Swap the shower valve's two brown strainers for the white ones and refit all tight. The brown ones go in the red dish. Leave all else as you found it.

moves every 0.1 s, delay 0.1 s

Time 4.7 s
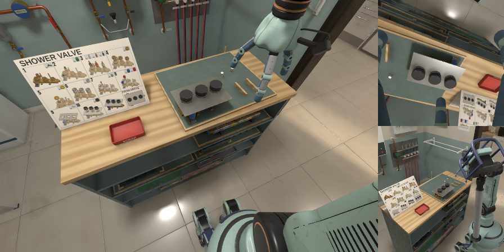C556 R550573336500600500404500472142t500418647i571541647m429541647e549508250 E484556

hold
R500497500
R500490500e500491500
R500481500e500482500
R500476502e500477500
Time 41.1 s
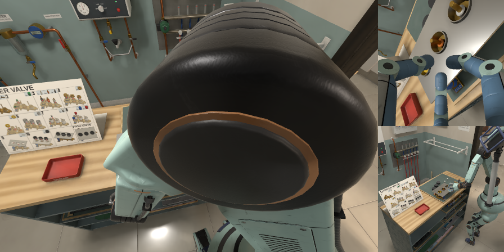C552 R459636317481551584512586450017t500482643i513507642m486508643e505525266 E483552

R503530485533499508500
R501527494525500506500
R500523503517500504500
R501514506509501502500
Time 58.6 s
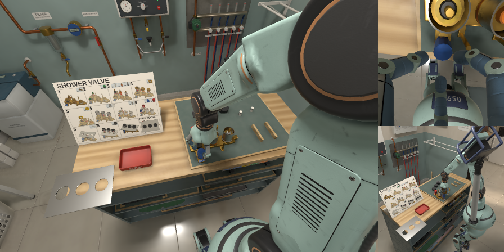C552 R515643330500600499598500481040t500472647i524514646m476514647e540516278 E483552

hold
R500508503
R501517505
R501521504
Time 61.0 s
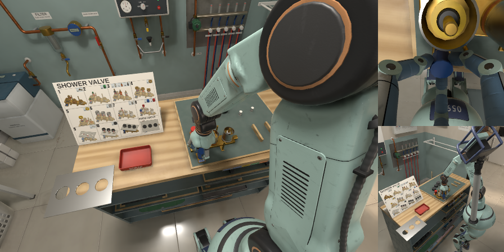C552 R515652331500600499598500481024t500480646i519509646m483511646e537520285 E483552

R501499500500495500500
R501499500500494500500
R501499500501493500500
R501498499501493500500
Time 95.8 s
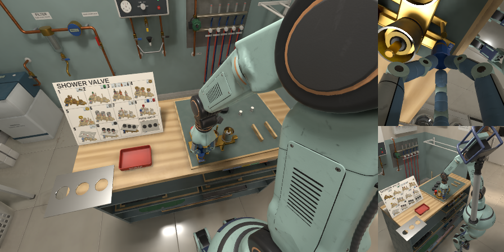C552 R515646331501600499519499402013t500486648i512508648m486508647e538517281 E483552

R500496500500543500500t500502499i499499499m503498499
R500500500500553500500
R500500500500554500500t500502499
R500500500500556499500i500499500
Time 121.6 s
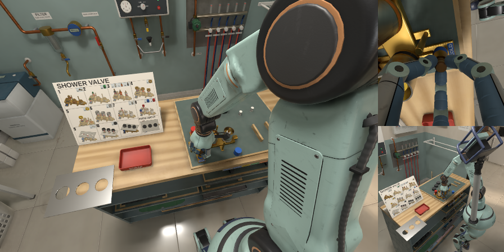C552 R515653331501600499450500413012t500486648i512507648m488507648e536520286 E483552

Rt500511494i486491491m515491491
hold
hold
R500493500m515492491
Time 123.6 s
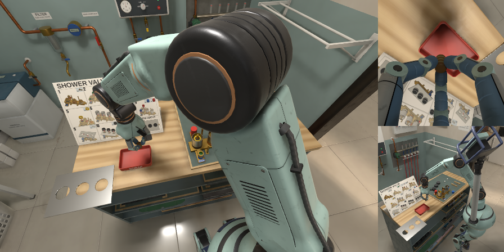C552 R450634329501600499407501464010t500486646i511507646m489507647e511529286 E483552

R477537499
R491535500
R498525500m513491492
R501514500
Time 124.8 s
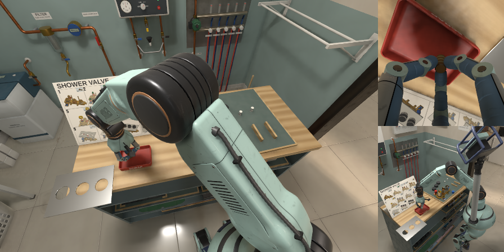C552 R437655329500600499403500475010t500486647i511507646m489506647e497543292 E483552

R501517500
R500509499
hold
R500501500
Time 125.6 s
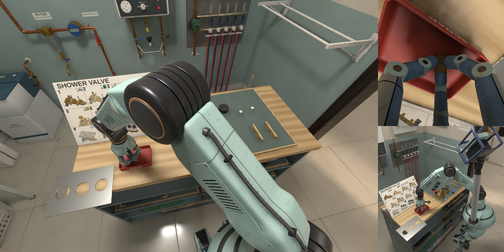C552 R437662329500600499403500475011t500486647i511507647m488506647e495546293 E483552

Rt500497500i503502500m497502500
Rt500495500i504502500m496502500
R500501500t500491500i508504500m492505500
Rt500494500m494504500
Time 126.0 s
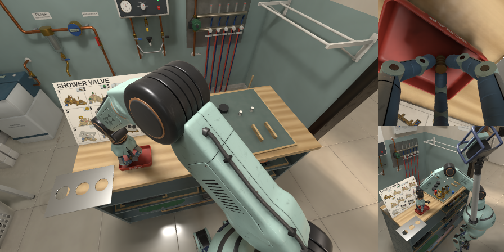C552 R437663329500600499403500475019t500482647i514509646m485508647e495546293 E483552

Ri504502500m496502500
R500498500
R500489500
R500477500
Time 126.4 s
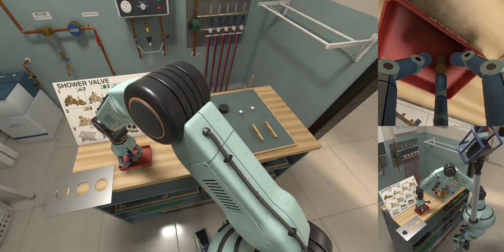C552 R437662329500600499403500475030t500477647i520511647m480511647e495546293 E483552

R500461500
R501450501
R510447506500499499500
R523454512500496499500
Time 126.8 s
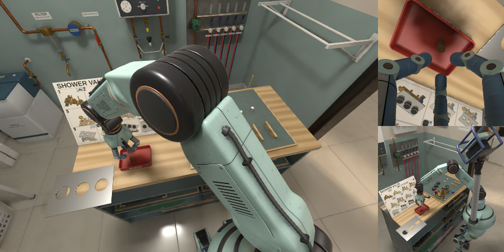C552 R438644329500600499403500475030t500477647i520511647m480511647e500539290 E483552

R540471520500493500500
R553490527500491500500
R559499530500490500500
R560500530500490499500
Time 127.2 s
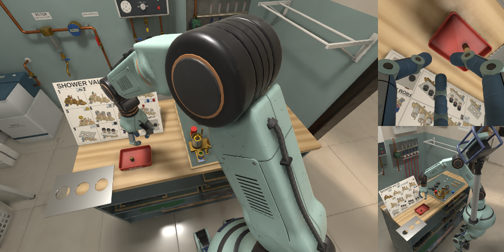C552 R456634339499600500407499464030t500477647i520511647m480511647e512530289 E483552

R560500529500490499500
R560500529500490499500
R560500530500490499500
R559500529500490499500
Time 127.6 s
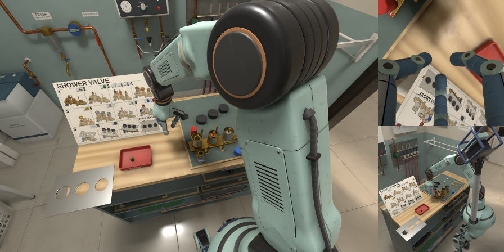C552 R483634352500600499413499450030t500477647i520511647m480511647e524526291 E483552

R559500529500490499500
R560500530500490499500
R560501530500490500500
R561501530501490500500
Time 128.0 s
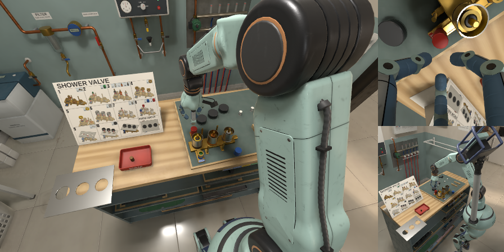C552 R508634364500600499422499438030t500477647i520511647m480511647e533526295 E483552

R561500530501490499500
R559500530501490499500
R559501530500490499500
R559501530500490499500
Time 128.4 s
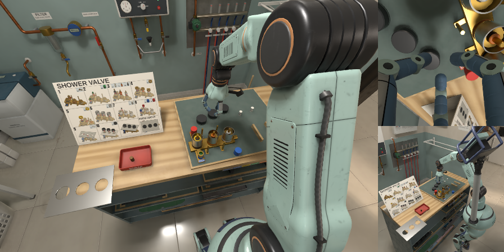C552 R534634377499600499432499427030t500477647i520511647m480511647e543528302 E483552

R560500530501490499500
R560501529501490499500
R559504529500489500500
R555511527500490500500
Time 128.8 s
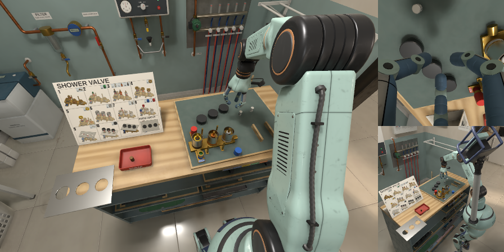C552 R561634390500600499444499417030t500477647i520511647m480511647e553535311 E483552

R536527518501494499500
R517541508
R504539502
R500527500
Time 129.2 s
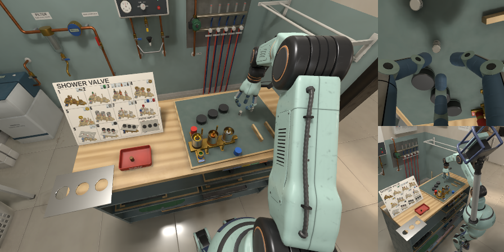C552 R574647397500600499451499413030t500477647i520511647m480511647e561546320 E483552

R499515499
R499505500
hold
hold
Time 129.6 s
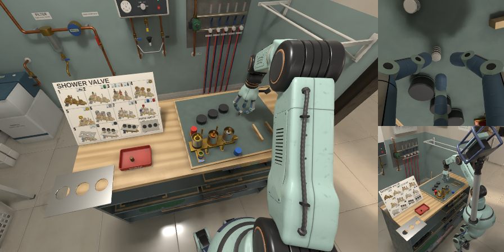C552 R574652397500600500451500413030t500477647i520511647m480511647e561549322 E483552

R499508503
R499516506
R499519505
R500517503
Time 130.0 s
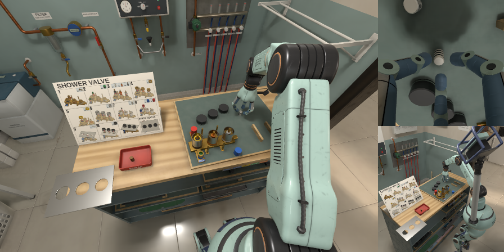C552 R574657398500600499450500413030t500477647i520511647m480511647e561551324 E483552

R500511501
hold
hold
Rt500505500i496498500m505498500
hold
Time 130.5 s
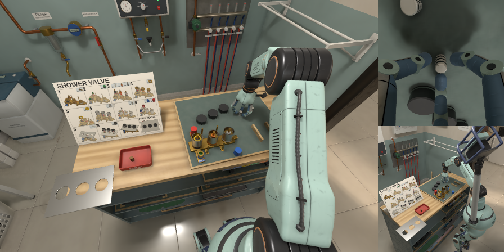C552 R574660399500600500450500413030t500477647i520511647m480511647e561554325 E483552

Rt500505500i496498500m505497500
Rt500505500i496497500m505497500
Rt500505500i496497500m505497500
Rt500505500i496497500m505497500
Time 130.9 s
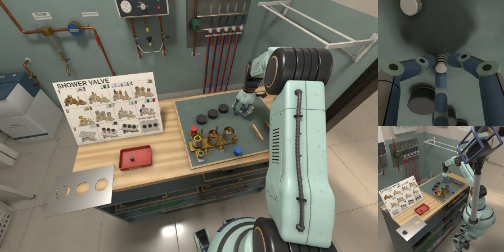C552 R574660399500600500450500413018t500483647i515509647m486508647e561554325 E483552

Rt500505500i495498500m505497500
Rt500503498i496498497m504497497
Rt500507496i491495494m509495494
Rt500510494i486492491m514492490
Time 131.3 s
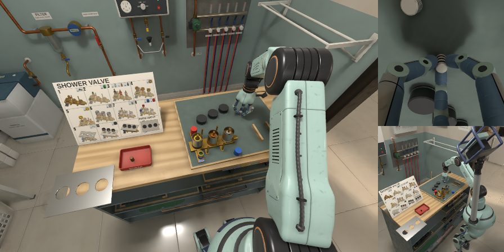C552 R574660399500600500450500413012t500486647i513508648m488507648e561554325 E483552

hold
Rm513493492
hold
Ri487492493
hold
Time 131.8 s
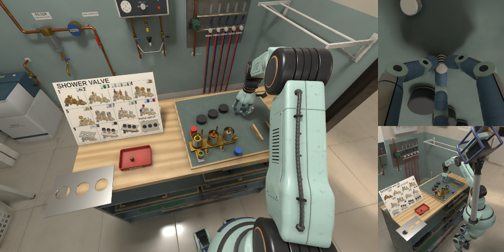C552 R574660399500600500450500413010t500487646i512507646m489506646e561554325 E483552

hold
R500489500
R500475501
R500459501
R498450498
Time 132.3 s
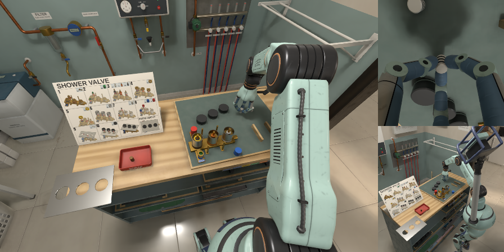C552 R574653399500600500450500413010t500487646i512507646m489506646e561552324 E483552

R488450486
R476459473
R465476461
R458492452
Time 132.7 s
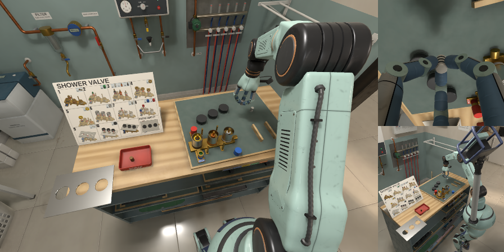C552 R564634389501600500450501413010t500487646i512507646m489506646e555535310 E483552

R455499448
R455500448
R455500448
R456500449
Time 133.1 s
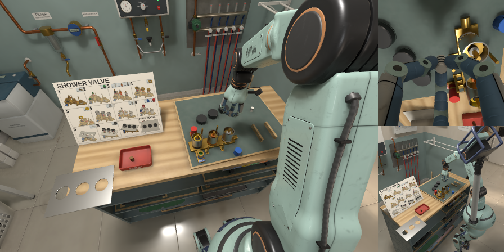C552 R548633369501600501451501413010t500487646i512507646m489506646e549525298 E483552

R455500448
R454500447
R455500448
R457503450
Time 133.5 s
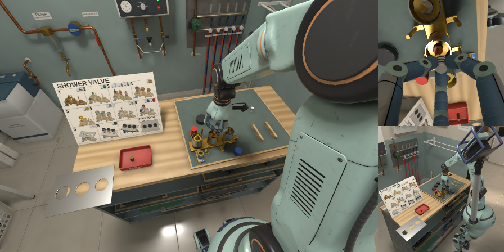C552 R528633346501600501450501413010t500487646i512507646m489506646e544517282 E483552

R468518463
R478533475
R488535487t500510495m512493494
R496527496
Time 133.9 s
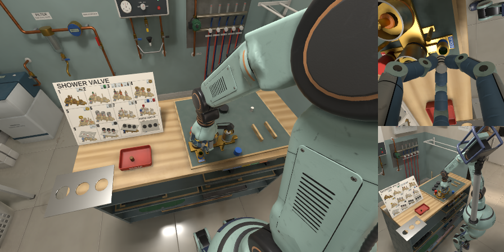C552 R516643332501600500451500413010t500487646i512507646m489506646e540516278 E483552

R500514499
hold
hold
hold
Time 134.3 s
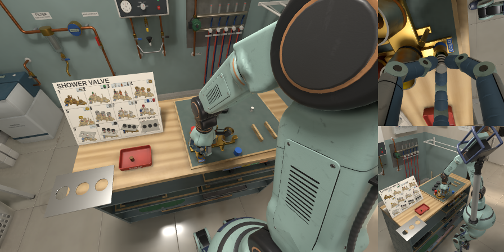C552 R515648331500600500450500413010t500487646i512507646m489506646e538518282 E483552

R500504501
R499508502
R499509501
R500508500
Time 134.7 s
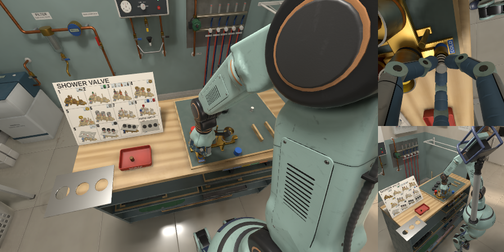C552 R515650332500600499450500413010t500487646i512507646m489506646e537519284 E483552

R500508500
R500508500
R500505500
hold
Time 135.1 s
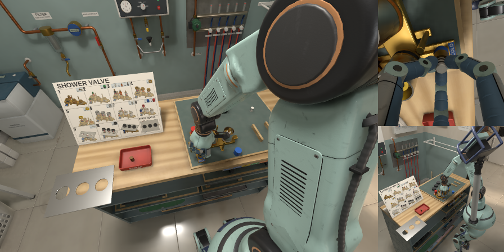C552 R515653332500600500450500413010t500487646i512507646m490506646e536520286 E483552

hold
Rt500505498i494496497m506496497
Rt500501500i499500500m501500500
Rt500498500i502501500m498501500
Rt500496500i503502500m496502500
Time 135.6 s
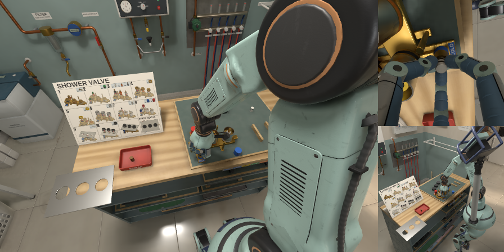C552 R515653332500600500450500413012t500486647i514507647m489506646e536520287 E483552

Rt500493499i506504499m492505500
Rt500493500i506504500m491505501
Rt500496500i503502500m494503500
Rm498501500
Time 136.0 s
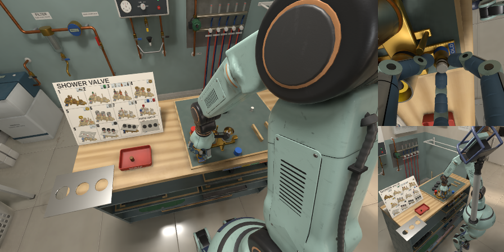C552 R515654332500600500450500413025t500479646i518510646m483510646e536520287 E483552

R500494500
R500484500
R501471501
R503458501
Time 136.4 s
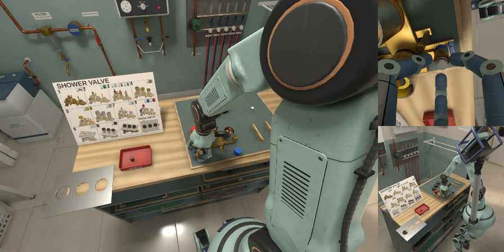C552 R515651332500600500450500413028t500478647i519511646m481511646e537519284 E483552

R516458503500503500500t500498500i502501500m498501500
R539471505499509500500
R556486508499514500500t500495500i504503500m496502500
R562496509500515499500
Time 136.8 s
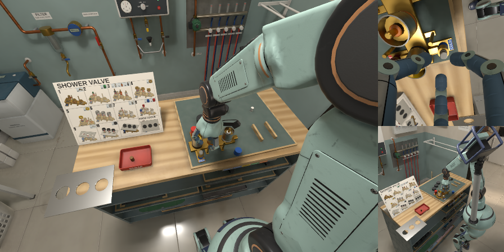C552 R524635333500600500445500416031t500477647i520511646m480512646e544514273 E483552

R564501509500515499500t500495500i505503500m495503500
R564506508500516499500
R551519506500513499500
R528536503t500499500
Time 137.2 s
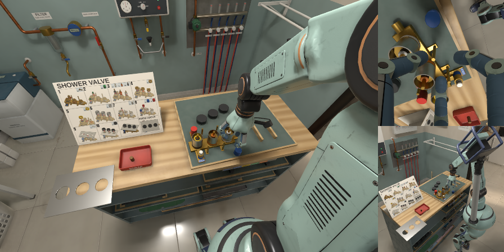C552 R550635337499600500428499431042t500471647i525514646m475514646e549514273 E483552

R511541501500502498500
R503534500
R500521499
R500509498
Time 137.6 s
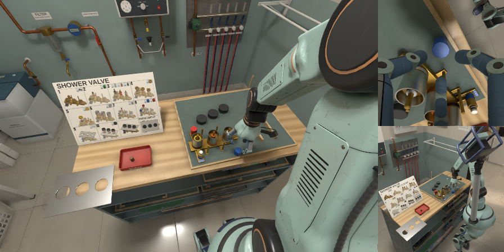C552 R558649338500600499424500435044t500470647i526515646m474515646e551518285 E483552

hold
hold
hold
R502509501
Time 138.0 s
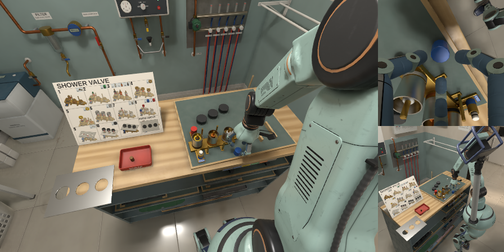C552 R558651338500600500424500435044t500470647i526515646m474515646e551519287 E483552

R503518501
R502522501
R501519501
R500512500
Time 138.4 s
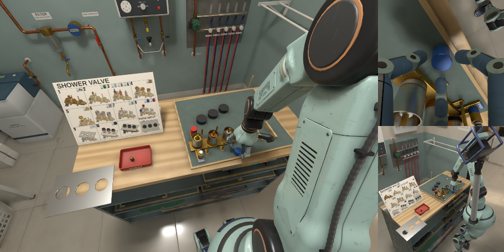C552 R559658338500600499424500435044t500470647i526515646m474515646e552522292 E483552

hold
hold
Rt500505500i496498500m504498500
hold
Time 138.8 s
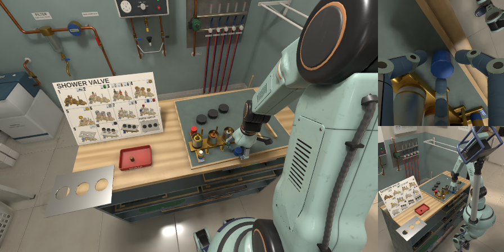C552 R559661338500600500424500435044t500470647i526515646m474515646e552523295 E483552

Rt500505500m504498500
Rt500505500i496498500m504498500
Rt500505500i496498500m504498500
Rt500505500i496498500m504497500
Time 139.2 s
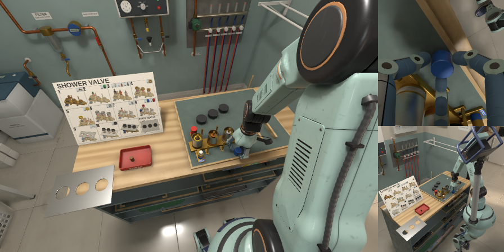C552 R559661338500600500424500435034t500476647i522513646m478513646e552523295 E483552

Rt500505500i496498500m504497500
Rt500503499i496498499m503498499
Rt500507496i490494495m510494495
Rt500512494i485491492m515491492
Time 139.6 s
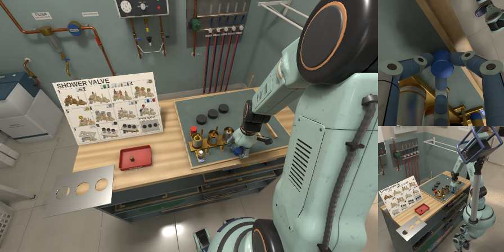C552 R559661338500600500424500435028t500480647i520512647m481511647e552523295 E483552

Rt500513494i484490491m516491491
Ri485491492
Rm515492492
Rm514492493
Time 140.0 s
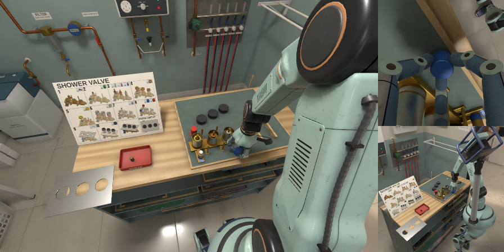C552 R559661338500600500424500435025t500481646i519511646m482511646e552523295 E483552

hold
hold
R500489500
R500475500
R500459500
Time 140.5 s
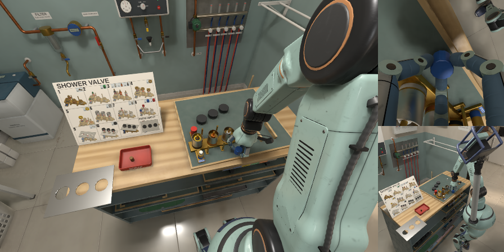C552 R559657338500600500424500435025t500481646i519511646m482511646e552522293 E483552

R498449500
R487446499499497500500
R472453497499493500500
R453472494499489500500
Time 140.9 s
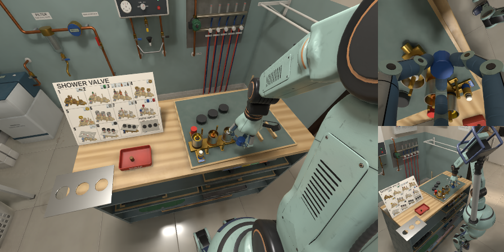C552 R555636338501600500426500433025t500481646i519511646m482511646e550515277 E483552

R439492491499486501500
R433500491499484501500
R435503491500484501500
R447516492500487501500
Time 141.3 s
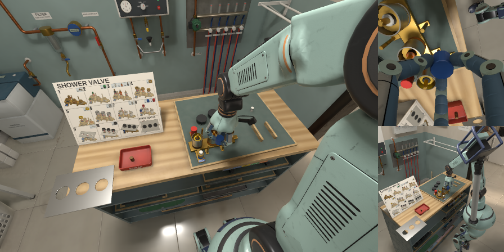C552 R530631334501600500441501419025t500481646i519510646m482511646e546513270 E483552

R461530494499491501500
R480532497
R494527499
R500516499i484493492m513491493
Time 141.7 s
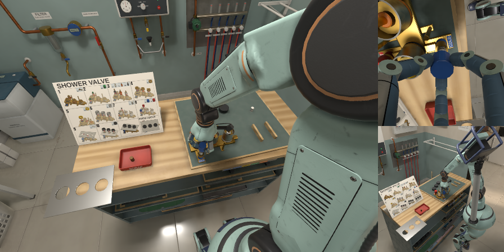C552 R516642332501600499450500413025t500481646i519510646m482511646e540516277 E483552

R500506499501499501500
hold
hold
R500504501
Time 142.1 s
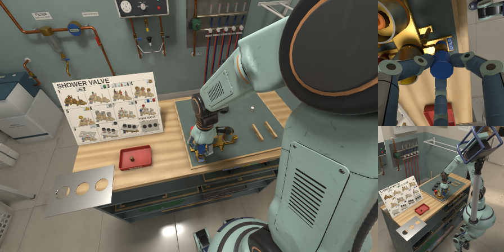C552 R516645332500600500451500413025t500481646i518511646m481510646e539517280 E483552

R500509501
R500510500
R500510500i486491493m515492493
R500510500
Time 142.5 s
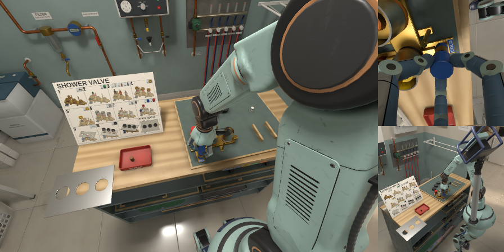C552 R516648332500600500451500413025t500481646i518511646m481510646e538518282 E483552

R500508500
R500504500
hold
hold
